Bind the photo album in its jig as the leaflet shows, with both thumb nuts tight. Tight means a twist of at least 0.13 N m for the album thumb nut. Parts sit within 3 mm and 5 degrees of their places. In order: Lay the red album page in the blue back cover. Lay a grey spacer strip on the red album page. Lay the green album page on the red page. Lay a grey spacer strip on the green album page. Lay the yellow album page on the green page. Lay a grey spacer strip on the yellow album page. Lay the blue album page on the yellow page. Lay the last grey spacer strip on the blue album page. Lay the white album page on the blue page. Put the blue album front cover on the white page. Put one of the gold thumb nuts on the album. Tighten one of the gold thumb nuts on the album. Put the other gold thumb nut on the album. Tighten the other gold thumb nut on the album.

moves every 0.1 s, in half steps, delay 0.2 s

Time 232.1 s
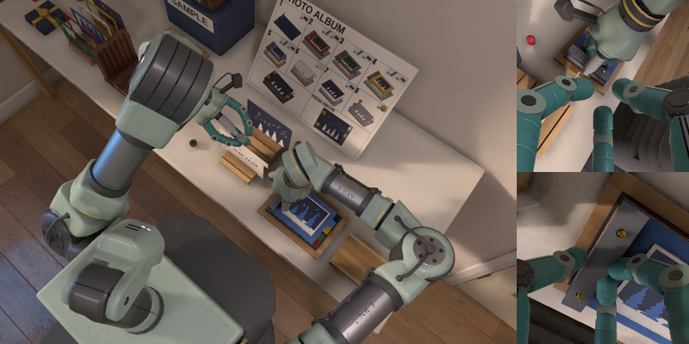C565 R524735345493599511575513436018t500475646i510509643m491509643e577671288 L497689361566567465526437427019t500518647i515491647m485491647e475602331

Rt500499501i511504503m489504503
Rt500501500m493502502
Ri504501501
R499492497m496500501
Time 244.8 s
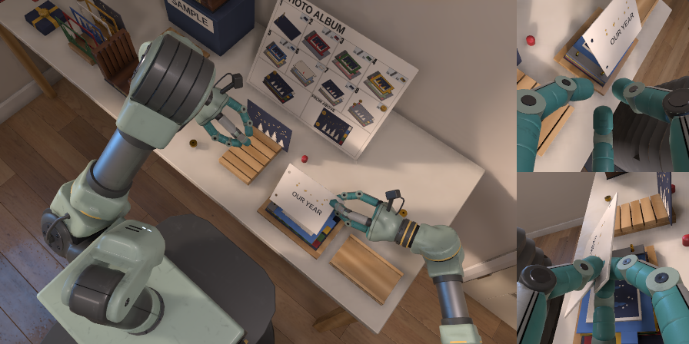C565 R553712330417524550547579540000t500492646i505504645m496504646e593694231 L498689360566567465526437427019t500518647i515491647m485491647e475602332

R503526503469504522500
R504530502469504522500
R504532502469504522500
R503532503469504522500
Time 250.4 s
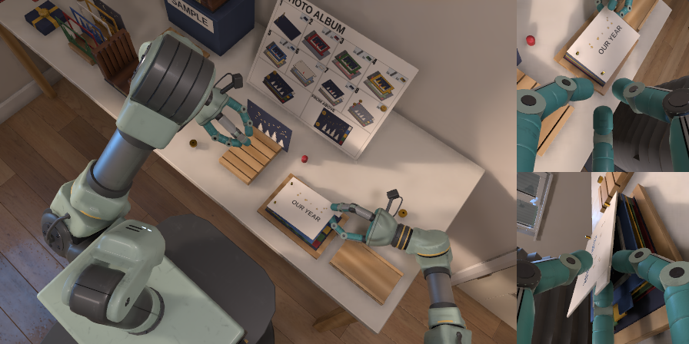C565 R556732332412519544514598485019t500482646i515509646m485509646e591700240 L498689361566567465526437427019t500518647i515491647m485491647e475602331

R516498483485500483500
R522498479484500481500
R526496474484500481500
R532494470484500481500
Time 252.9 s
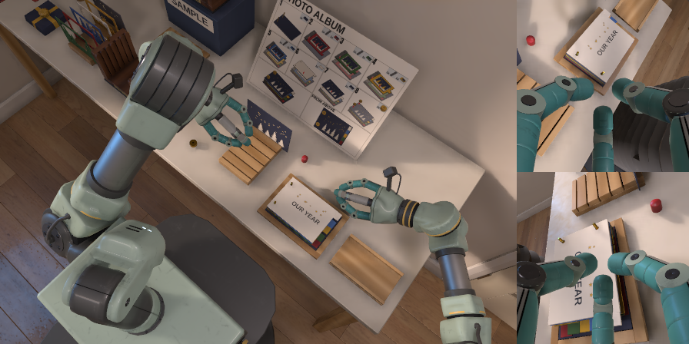C565 R557720342425546548562574527013t500485646i513507646m488507646e594688244 L498689361566567465526437427019t500518647i515491647m485491647e475602331

R462490560537488478500
R462492560538488477500
R462494560537488478500
R461496559535488478500
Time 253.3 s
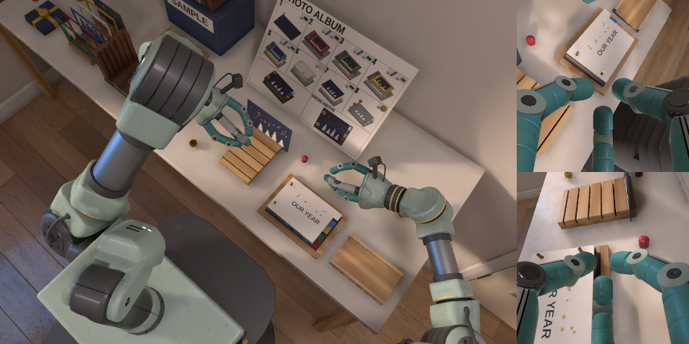C565 R551718352427544552567558546014t500485647i513508646m487508646e592690251 L498689361566567465526437427019t500518647i515491647m485491647e475602331

R461498559535488478500
R459498559536488476500
R459500557538488477500
R461502553538488477500
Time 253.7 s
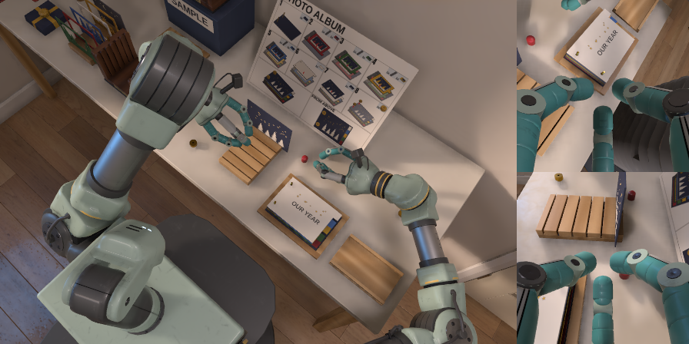C565 R546718362428543555570539560014t500485647i513508646m487508646e590693259 L498689361566567465526437427019t500518647i515491647m485491647e475602331

R462504549537488478500
R464508546535486478500
R464508541535488478500
R465510538529490482500
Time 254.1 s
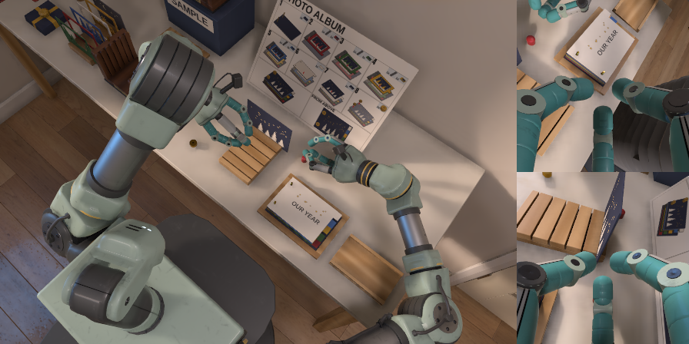C565 R540719371429540559568516571014t500485647i513508646m487508646e586697266 L497689361566567465526437427019t500518647i515491647m485491647e475602331

R467510532521494487500
R476506522
R487502512
hold
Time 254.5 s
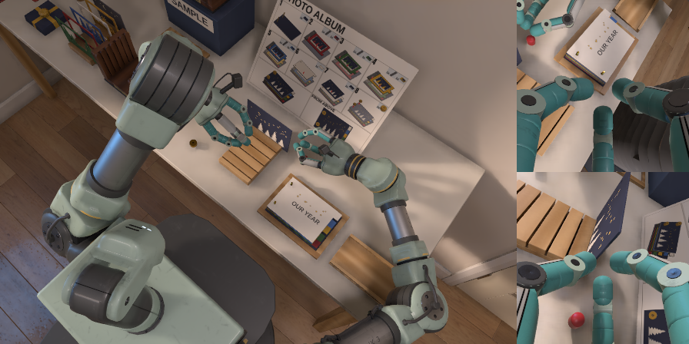C565 R535721376430538561566500576014t500485647i513508646m487508646e583700271 L497689361566567465526437427019t500518647i515491647m485491647e475602331

hold
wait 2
R495498502e497496507
R491500505
R490500509
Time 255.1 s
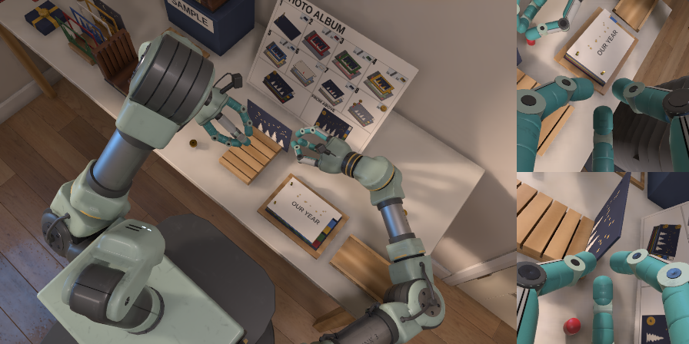C565 R534722377430538561566500576014t500485647i513508646m487508646e583700271 L497689361566567465526437427019t500518647i515491647m485491647e475602331

R490502509
R489502511
R487502510
R487502510
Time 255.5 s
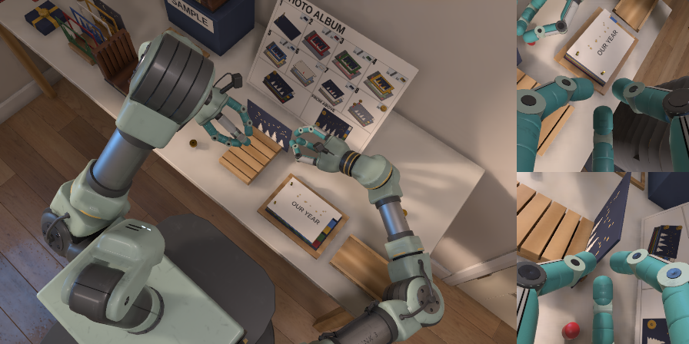C565 R533722378430538561566500576014t500485647i513508646m487508646e582700273 L497689361566567465526437427019t500518647i515491647m485491647e475602331

R488502508
R489502506
R489502506
R489502506
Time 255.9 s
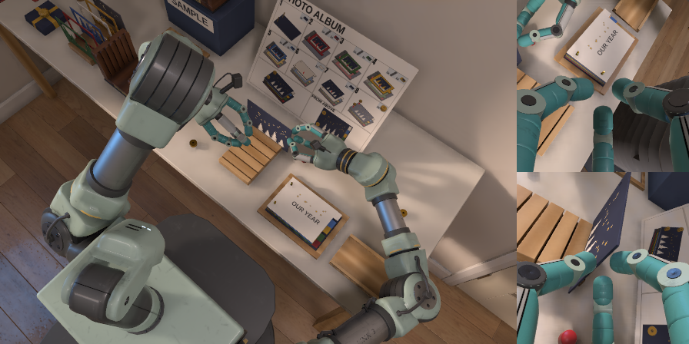C565 R531723380430538561565500576014t500485647i513508646m487508646e581701275 L497689361566567465526437427019t500518647i515491647m485491647e475602331

R489502506
R489502506
R490502504
R491502505
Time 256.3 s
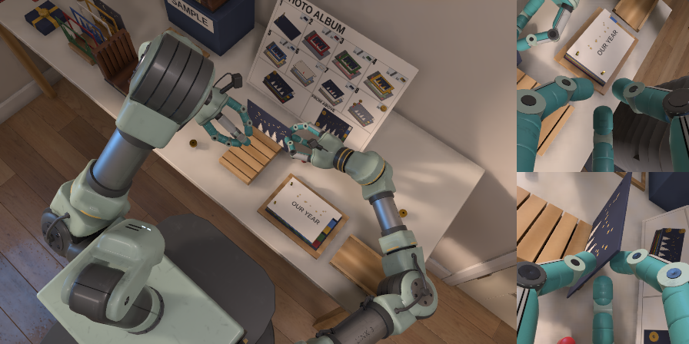C565 R530724382430538561565500576014t500485647i513508646m487508646e580701276 L497689361566567465526437427019t500518647i515491647m485491647e475602331

R492502503
hold
R496498500
hold
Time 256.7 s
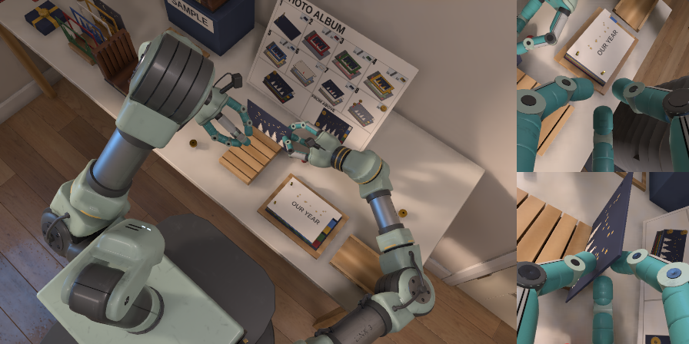C565 R529724383430538561566500576014t500485647i513508646m487508646e579701277 L497689361566567465526437427019t500518647i515491647m485491647e475602331

hold
Rt500505500i496498500m504498500
hold
Rt500505500i496497500m504498500
Rt500505500i496497500m504497500
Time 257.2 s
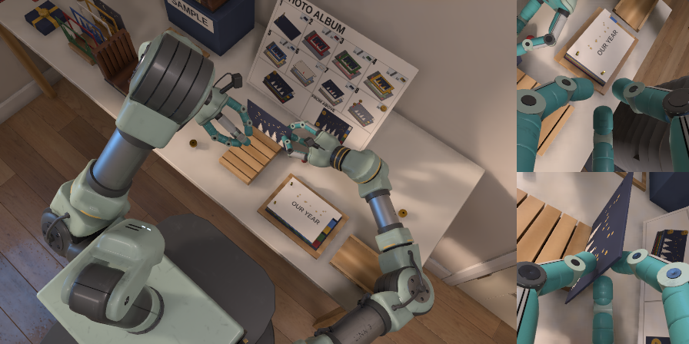C565 R529725383430538561566500576011t500487647i512507647m488507647e579701277 L497689361566567465526437427019t500518647i515491647m485491647e475602331

Rt500500499i495497500m504497500
Rm502498500
Rt500502499m501499499
Rt500515493i486491490m514491490
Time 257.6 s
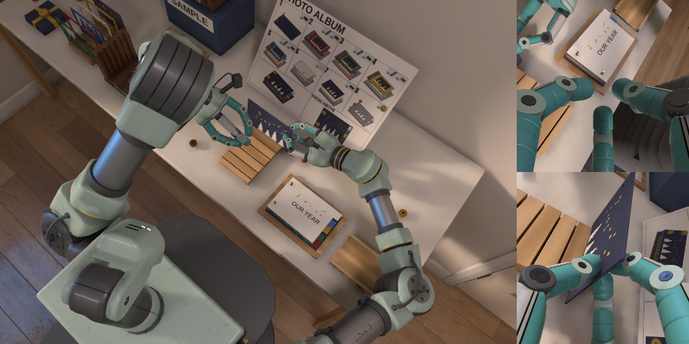C565 R529724383430538561566500576004t500489647i509505648m492505647e579701277 L497689361566567465526437427019t500518647i515491647m485491647e475602331

Rt500527485i474484477m527484477
Rt500533476i466479464m535479464
Rt500531477i468479466m534479466
hold
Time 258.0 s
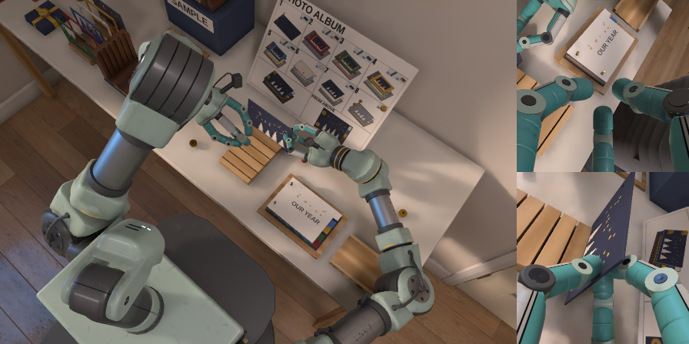C565 R528725383430538561566500576000t500492646i505505646m494504645e579701277 L497689361566567465526437427019t500518647i515491647m485491647e475602331

Rt500529478i467479465m533479467
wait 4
R501496498
hold
hold
R506492492
R512488486
R522480477
R526474474
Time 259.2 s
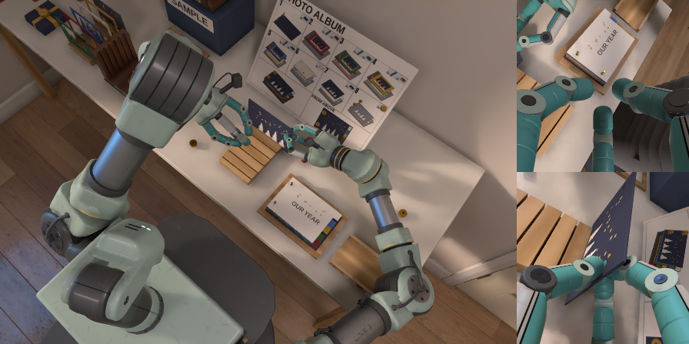C565 R529724382430538561566500576000t500493646i504505646m495504645e579701276 L497689361566567465526437427019t500518647i515491647m485491647e475602331

R526464474
R521452476
R519444480
R517442479m533480466
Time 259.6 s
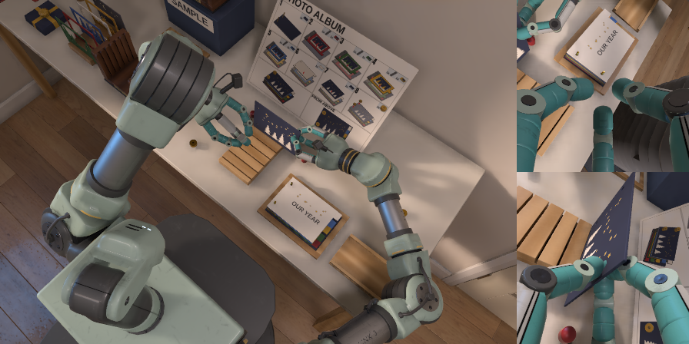C565 R534719378430538561566500575000t500493646i504505646m495504645e583699272 L497689361566567465526437427019t500518647i515491647m485491647e475602331

R523446475
R531456467
R545470458
R555484449502498501500
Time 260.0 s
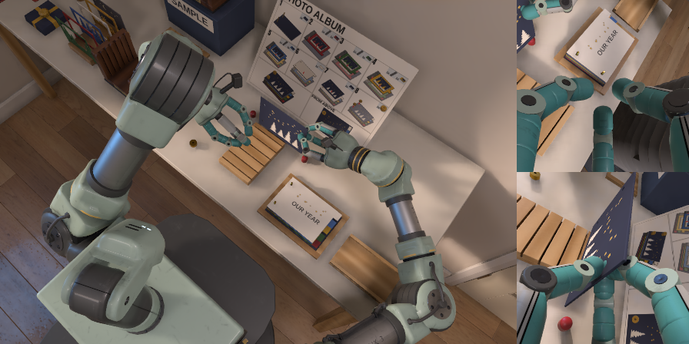C565 R538711375430538561566500575000t500493646i504505646m495504645e586694269 L497689361566567465526437427019t500518647i515491647m485491647e475602331

R567492441
R574496435e520494441
R577496432
R575496433e511516446
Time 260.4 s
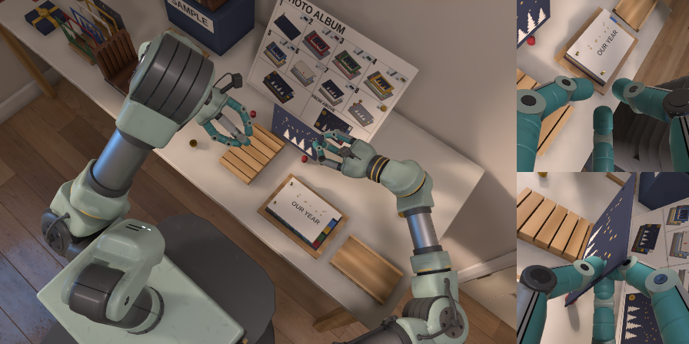C565 R548709366430537561565500576000t500493646i504505646m495504645e589693260 L497689361566567465526437427019t500518647i515491647m485491647e475602332

R564498440e497550460
R552500446497500501500e484576476
R538500455488502508500
R524500462476502516500e492528494
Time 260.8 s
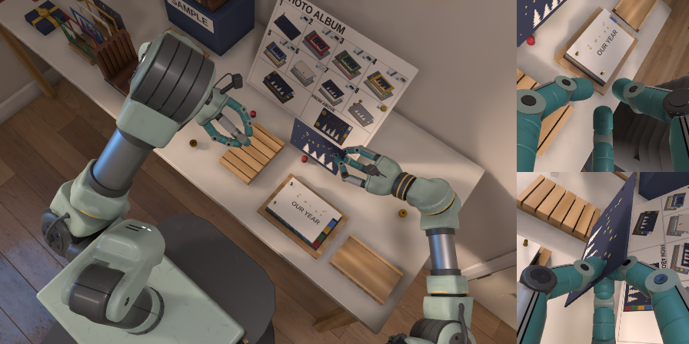C565 R559709356430537561565500576000t500493646i504505646m495504645e590698252 L498689360566567465526437427019t500518647i515491647m485491647e475602332

R512502466468502521500
R504502469464502524500
R500502470463504526500
R495504470463504526500
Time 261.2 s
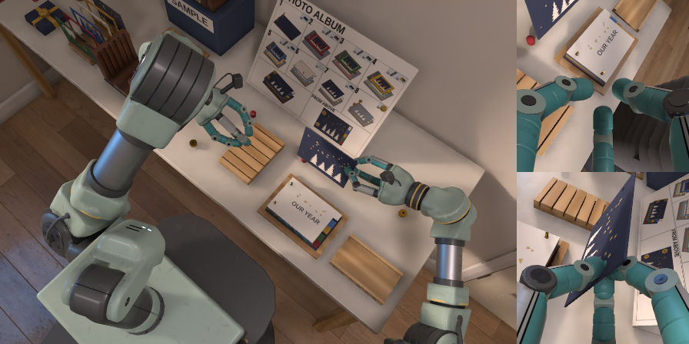C565 R563710350427538556565517574000t500493646i504505646m495504645e589701250 L498689361566567465526437427019t500518647i515491647m485491647e475602331

R492506471463504526500
R488508471464502524500
R488508471464502524500
R485508472463502526500
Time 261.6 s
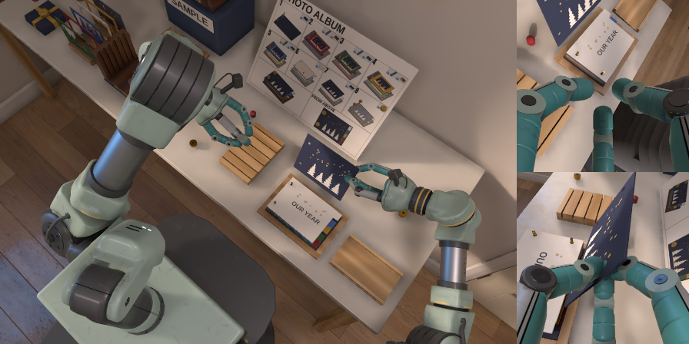C565 R562711345422538550562542566000t500493646i504505646m495504645e590700249 L498689360566567465526437427019t500518647i515491647m485491647e475602331

R485510472465504527500
R485512474465504527500
R484512476463504526500
R483512478464504524500
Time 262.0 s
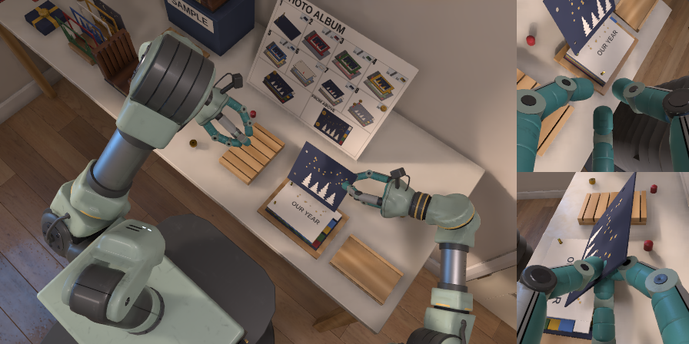C565 R560713340417536544556562555000t500493646i504505646m495504645e590701247 L498689361566567465526437427019t500518647i515491647m485491647e475602331

R485512479466502525500
R487514479469502522500
R487516479469502522500
R486518481470502520500
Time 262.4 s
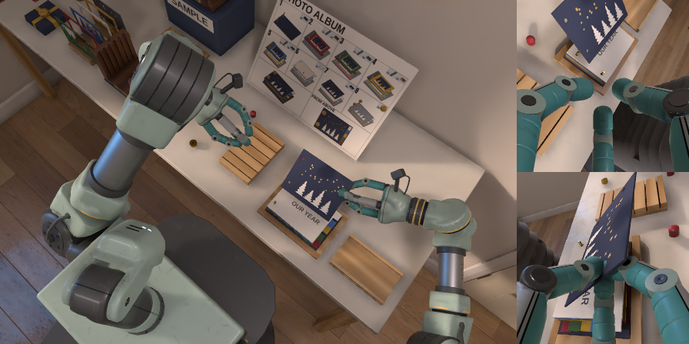C565 R558715337413532539547579540000t500493646i504505646m495504645e590702247 L498689361566567465526437427019t500518647i515491647m485491647e475602331

R484522481470504520500
R484524481472504521500
R483524482472504521500
R485522483471502523500
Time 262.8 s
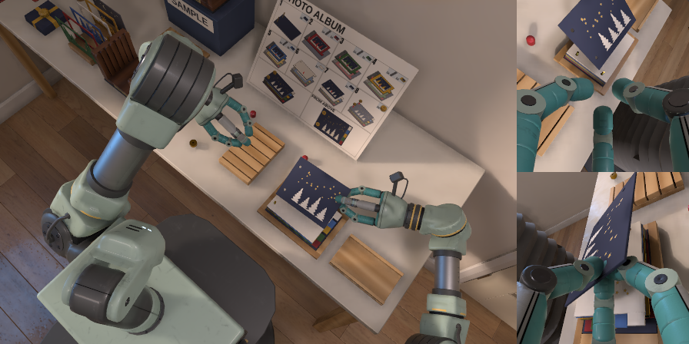C565 R556719334411528535538589525000t500493646i504505646m495504645e589705245 L498689361566567465526437427019t500518647i515491647m485491647e475602331

R486522486469502522500
R488520487470502520500
R489518489470502520500
R489514489473502519500
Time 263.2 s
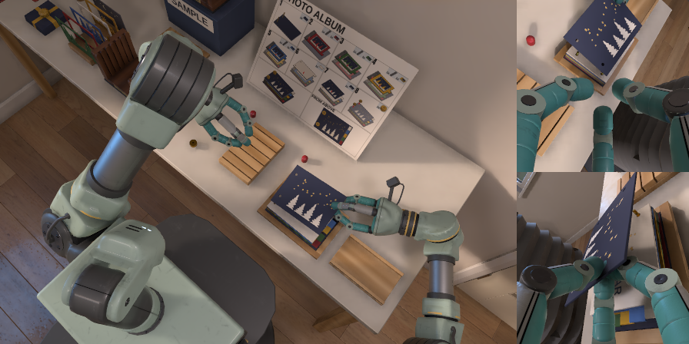C565 R555723331408522532526596509000t500493646i504505646m495504645e588707245 L498689361566567465526437427019t500518647i515491647m485491647e475602331

R490512492478502517500
R492506493485502511500
R493502495
hold
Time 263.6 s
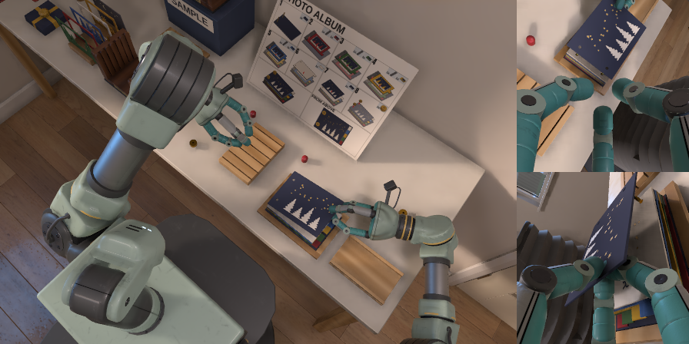C565 R553725330406517531517598495000t500493646i504505646m495504645e587709244 L498689361566567465526437427019t500518647i515491647m485491647e475602331

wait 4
R496498500
hold
hold
R496500500
R496504500502500501500
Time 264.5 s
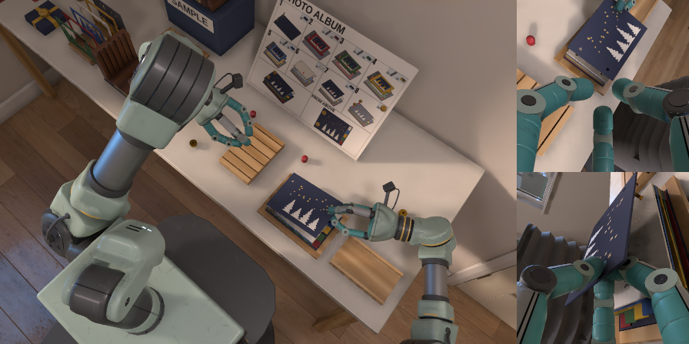C565 R553726329406517531516599494000t500493646i504505646m495504645e587710244 L498689361566567465526437427019t500518647i515491647m485491647e475602331

R496508500502502501500
R496512498503502503500
R496512498
R496514498503502503500
R496510500
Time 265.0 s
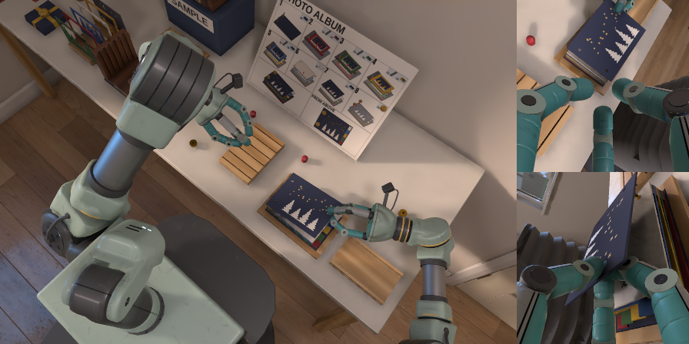C565 R553727330406516532515599495000t500493646i504505646m495504645e586711244 L498689361566567465526437427019t500518647i515491647m485491647e475602331

R496510500501502503500
hold
hold
hold
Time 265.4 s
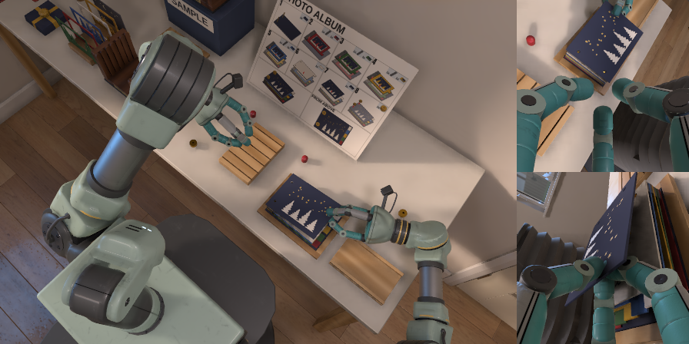C565 R553730330406514532513599496000t500493646i504505646m495504645e586713244 L498689361566567465526437427019t500518647i515491647m485491647e475602331

hold
R499498497
R501500498
R501502498
R499504497
R496506498
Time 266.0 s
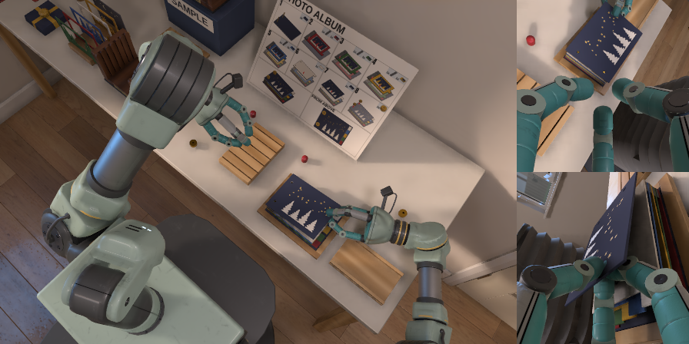C565 R553730329407514533513599496000t500493646i504505646m495504645e586713244 L498689361566567465526437427019t500518647i515491647m485491647e475602331

R496508498
R496506498499500497500
R496496500496500494500
R497490501495500491500
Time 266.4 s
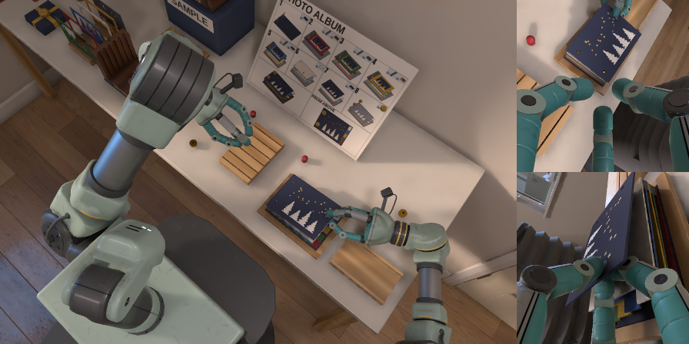C565 R553732329406514533513599496000t500493646i504505646m495504645e585713244 L498689361566567465526437427019t500518647i515491647m485491647e475602331

hold
R498494499
hold
hold
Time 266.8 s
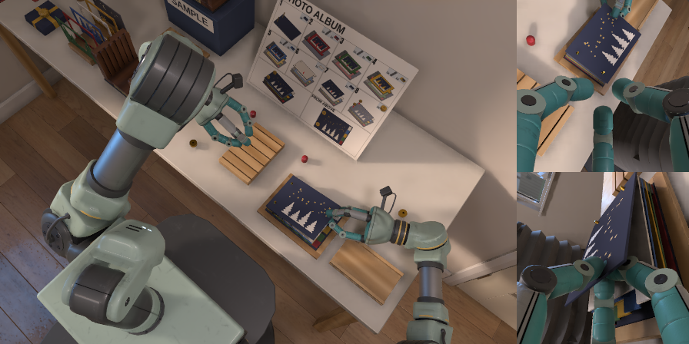C565 R553731330407518532517598493000t500493646i504505646m495504645e586712244 L498689361566567465526437427019t500518647i515491647m485491647e475602331

Rt500516491i481488486m519488486
Rt500500499i499500500m501500500
Rt500499500i501501500m499501500
Rt500498500i502501500m498501500
Rt500497499i503501499m497501499
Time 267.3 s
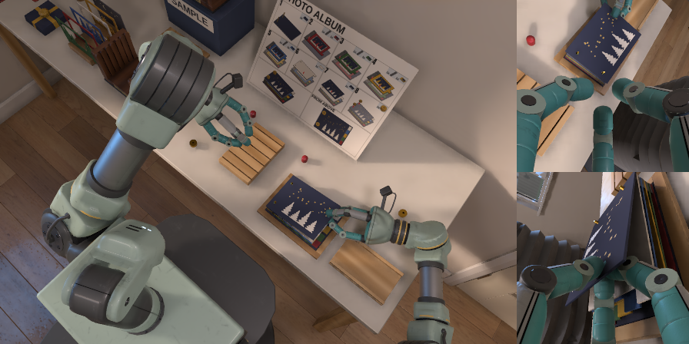C565 R553731329407518532517598493001t500491646i505506647m494505646e586712244 L498689361566567465526437427019t500518647i515491647m485491647e475602331

Rt500492500i507503500m494503500
Rt500491500i508503500m493503500
Rt500495501m494502501
Rm496501501
